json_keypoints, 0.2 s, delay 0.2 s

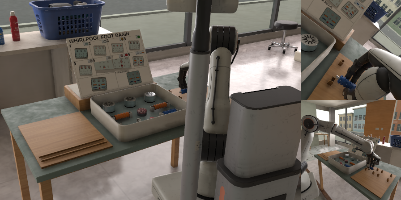R 666 -206 59, 4 1 -100, 98 19 4, 21, tips 21 45 176, 33 88 177, 9 88 177, -14 59 80, -31 59 72. Base. Camera -795 582 754, 84 -34 -42, -36 -93 2
{"arm": {"points": [661.6, -207.6, 178.7, 645.7, -210.3, 58.0, 686.2, -202.6, 59.6], "thumb": [21.5, 45.4, 176.4], "index": [33.3, 88.1, 177.4], "middle": [8.9, 87.8, 177.3], "ring": [-14.4, 58.9, 80.0], "little": [-31.0, 59.4, 72.4]}, "base": [0.0, 0.0, 0.000]}

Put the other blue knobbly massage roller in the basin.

{"arm": {"points": [641.3, -166.5, 217.8, 632.6, -167.9, 97.4, 658.5, -162.8, 98.4], "thumb": [22.5, 56.3, 173.2], "index": [32.5, 82.7, 175.8], "middle": [8.7, 82.4, 175.4], "ring": [-14.3, 60.7, 79.8], "little": [-30.4, 59.3, 72.0]}}
